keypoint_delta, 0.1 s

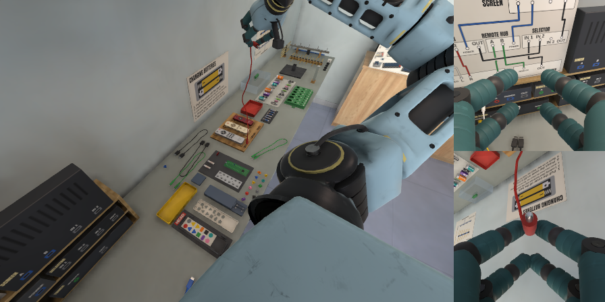R 77 184 604, -23 70 68, -95 1 -33, 6, tips 18 -11 131, 19 12 131, -19 6 130, -19 -5 130. L -473 415 -235, -66 31 68, 72 0 70, 20, tips 19 18 131, 19 -18 131, -19 -18 131, -19 19 131. Base. Head -54 49. Camera 1625, 0 75 66, 100 0 0

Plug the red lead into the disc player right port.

R473496462473501491487501490t500510496i500484493m500486493r500514493 L500500500497500496503500503t500500500i500500500m500499500r500500500 B500500500
